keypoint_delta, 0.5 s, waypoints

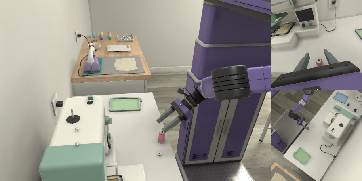R 130 649 791, -76 62 -22, -28 0 96, 61. Camera 1537, 0 50 87, 100 0 0

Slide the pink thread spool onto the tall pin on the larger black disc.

R503569501500499499499500499
